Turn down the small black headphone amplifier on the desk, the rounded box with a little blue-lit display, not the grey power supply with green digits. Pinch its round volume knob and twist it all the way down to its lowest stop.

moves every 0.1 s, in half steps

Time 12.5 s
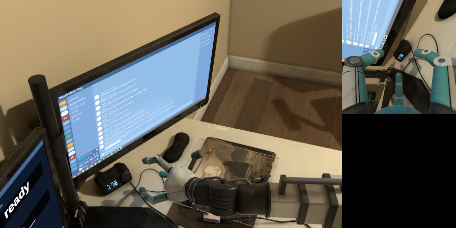C539 R478713448426531560521595477075t500454647i540523646m461522646e548693411

R500514500e502514500
R500506500
hold
hold
R491506507498500496500t500503500i497498501m503499501
R479514514495502494500t500507500i494497501m506497501
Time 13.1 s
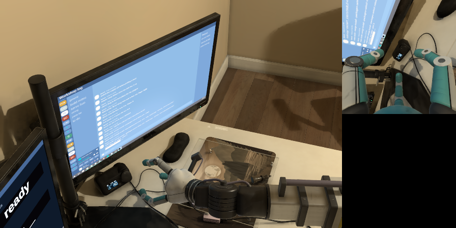C539 R477714449426531560522595477074t500455647i539523646m461522646e547695411

R466522523493504491500t500510500i492495500m508495500
R459528528491506489500t500511500i491494500m509494500
R457528528491506489500t500511500i490494500m510494500
R460526526491504489500t500506500i490495500m506497500
R468522521493504491500t500506500i495498500m505498500
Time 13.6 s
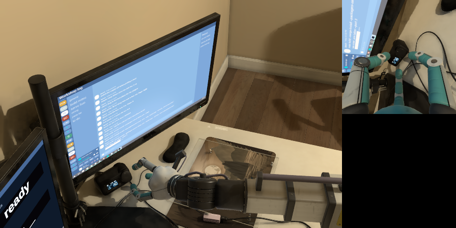C539 R468720455432542560529591469045t500470647i527515647m474515647e535695416

R474518517493504493500t500502499i498499499m502499499
R481512510495502494500t500508498i492495497m509495497
R489508507496502496500t500501500i499499500m501499500
R494506505t500503499i496498499m504498499
Rt500498501i502501501m498501501
